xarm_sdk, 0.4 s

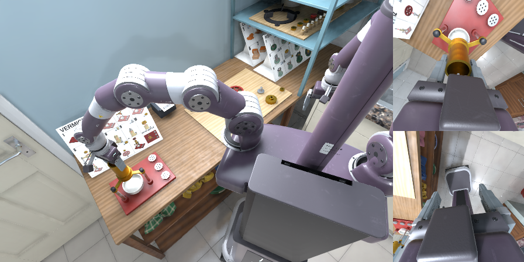R 369 -50 264, 0 0 -100, 0 -100 0, 94. L -152 638 232, 0 0 -100, 0 -100 0, 53. Base. Camera -344 92 948, 51 34 -79, 42 -90 -12
right.set_servo_cartesian([369.4, -49.9, 264.1, 179.9, 0.0, 0.0])
right.set_gripper_position(850)
left.set_servo_cartesian([-151.5, 637.7, 232.0, 180.0, 0.1, 0.2])
left.set_gripper_position(481)
base.move(0.0, 0.0, 0.0)

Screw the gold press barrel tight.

right.set_servo_cartesian([369.4, -49.1, 264.3, 179.9, 0.1, 0.0])
left.set_servo_cartesian([-150.7, 637.5, 232.6, 179.5, -0.2, 1.0])
left.set_gripper_position(580)
base.move(0.0, 0.1, 0.0)
